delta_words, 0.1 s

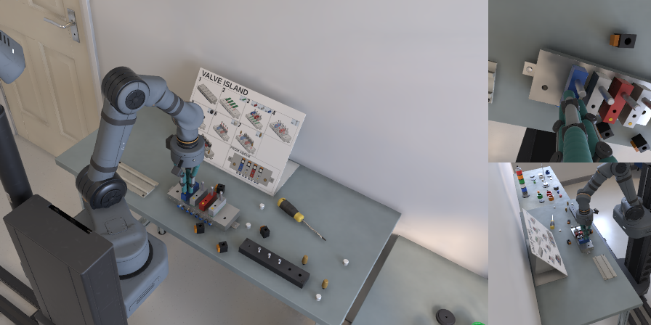R -94 1155 1064, 0 100 0, 89 0 46, 8. Base. Camera 2087, 5 69 72, 100 -7 0

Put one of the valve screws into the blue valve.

R right 1 near 1 cw 26 close 2 B500500500
